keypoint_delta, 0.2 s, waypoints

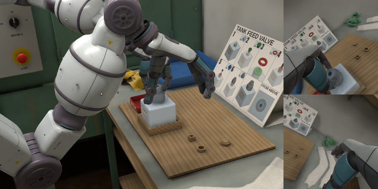R 57 408 856, 1 100 0, 98 -1 18, 119, tips 21 -13 152, 30 130 154, 6 130 155. L 14 564 1250, -1 100 1, -99 -1 -14, 17, tips 22 -32 153, 23 -83 155, 9 -56 79. Base. Camera 732, -3 43 90, 100 7 0

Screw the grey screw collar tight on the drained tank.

R500500500501501499501500499 L500500501516500503487500487t501478494i503522493m500500501 B500500500
